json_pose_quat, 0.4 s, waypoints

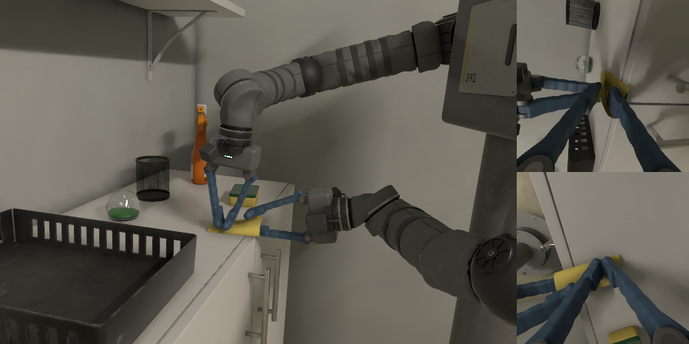R 557 -47 823, 9 -3 -99, 95 -29 10, 0. L 499 -50 825, 93 -29 -22, -21 6 -97, 14. Camera 526 734 1113, -4 -97 -23, -100 3 5
{"right": {"position": [0.557, -0.047, 0.823], "rotation": [0.041, 0.802, 0.595, 0.028], "gripper": 0.000}, "left": {"position": [0.499, -0.050, 0.825], "rotation": [0.369, -0.465, 0.629, -0.502], "gripper": 0.014}}

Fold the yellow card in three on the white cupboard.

{"right": {"position": [0.558, -0.047, 0.813], "rotation": [0.042, 0.802, 0.596, 0.029]}, "left": {"position": [0.445, -0.025, 0.824], "rotation": [0.379, -0.456, 0.620, -0.514], "gripper": 0.054}}
